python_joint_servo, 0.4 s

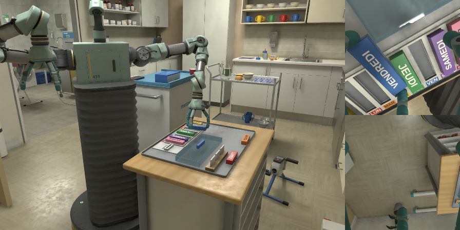R joints 104 53 -71 121 -123 143 107, 374 -253 392, 0 0 -100, 0 100 0, 142, tips 0 -82 147, 71 41 147, -71 41 147. L joints 17 102 -62 126 -118 39 -23, 265 454 85, 19 -14 -97, 65 -72 24, 119, tips 0 66 147, 59 -34 146, -59 -34 146. Torso joints 370. Base. Camera 1453 -160 584, -88 35 -31, 37 93 0
right.servo_j([1.809, 0.928, -1.240, 2.115, -2.140, 2.497, 1.874])
right.gripper.move(0.142)
right.move_thumb(0.000, -0.082, 0.147)
right.move_index(0.071, 0.041, 0.147)
right.move_middle(-0.071, 0.041, 0.147)
left.servo_j([0.302, 1.788, -1.079, 2.207, -2.063, 0.688, -0.406])
left.gripper.move(0.119)
left.move_thumb(0.000, 0.066, 0.147)
left.move_index(0.059, -0.034, 0.146)
left.move_middle(-0.059, -0.034, 0.146)
torso.move(0.370)
base.move(0.000, 0.000, 0.000)

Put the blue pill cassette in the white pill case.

left.servo_j([0.292, 1.651, -1.050, 2.386, -2.455, 0.941, -0.165])
left.gripper.move(0.103)
left.move_index(0.052, -0.031, 0.147)
left.move_middle(-0.052, -0.031, 0.147)
